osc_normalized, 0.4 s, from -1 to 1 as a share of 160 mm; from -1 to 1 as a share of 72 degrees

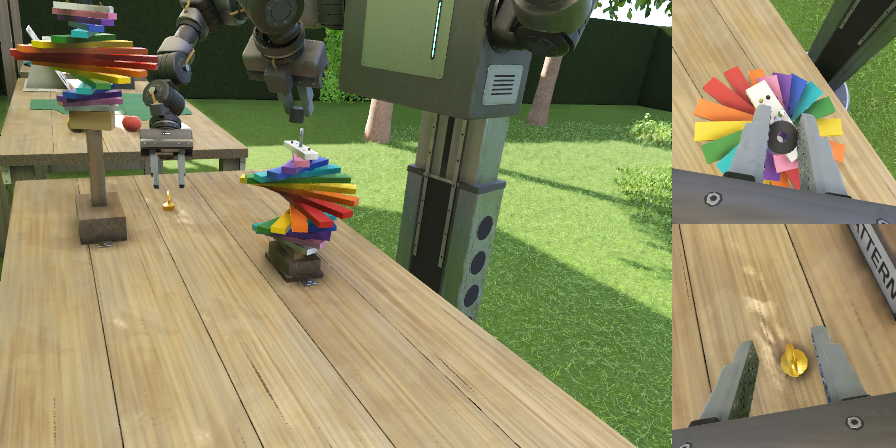R 457 -339 64, 26 62 -74, 92 -38 0, 42. L 419 50 293, -57 -36 -74, -53 85 0, 21. Base. Camera 952 721 427, -64 -68 -36, -74 66 9

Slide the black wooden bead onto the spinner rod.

[0.010, -0.003, -0.117, 0.000, 0.000, 0.000, 0.23, -0.138, -0.085, -0.053, 0.000, 0.000, 0.000, 1.00, 0.000, 0.000, 0.000]
